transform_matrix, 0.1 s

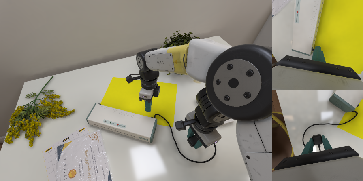R 499 83 95, 1 0 -100, 99 16 1, 35. L 700 208 82, -16 10 -98, 82 -54 -19, 0. Camera 343 293 678, 63 -7 -77, -24 -96 -10
right matrix: -0.156 0.988 0.007 0.499 0.988 0.156 -0.004 0.083 -0.005 0.006 -1.000 0.095; gripper: 0.035
left matrix: 0.546 0.822 -0.161 0.700 0.838 -0.537 0.099 0.208 -0.005 -0.189 -0.982 0.082; gripper: 0.000

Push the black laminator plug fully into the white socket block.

right matrix: 0.140 0.990 0.004 0.517 0.990 -0.140 -0.006 0.051 -0.005 0.005 -1.000 0.104; gripper: 0.000
left matrix: 0.547 0.822 -0.161 0.700 0.837 -0.537 0.100 0.208 -0.004 -0.189 -0.982 0.082
